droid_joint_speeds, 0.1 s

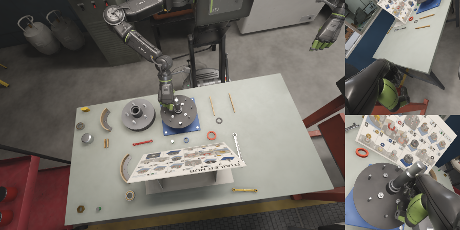R joints 97 73 -117 117 44 -53 75, 469 -335 945, 2 3 -100, 98 -19 1, 8, tips 18 30 106, 18 64 108, 6 43 74, -10 40 66, -22 39 60. L joints -38 64 50 122 94 -75 -28, 322 397 1016, 0 1 -100, -76 64 0, 8, tips 18 -31 106, 18 -63 108, 7 -43 74, -10 -40 66, -22 -39 60. Torso joints 474. Base. Camera 893 -296 1761, -41 -5 -91, 13 99 -11

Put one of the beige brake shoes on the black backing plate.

[0.20, 0.29, 0.10, -0.06, 0.37, -0.04, -0.48, 0.91, 0.000, 0.000, 0.000, 0.000, 0.000, 0.000, 0.000, 0.000, 0.000, 0.000, 0.000, 0.000, 0.000, 0.000, 0.000, 0.00, 0.00, 0.00, 0.00, 0.00, 0.00, 0.00, 0.92, 0.000, 0.000, 0.000, 0.000, 0.000, 0.000, 0.000, 0.000, 0.000, 0.000, 0.000, 0.000, 0.000, 0.000, 0.000, 0.000, 0.000, 0.000, 0.00]
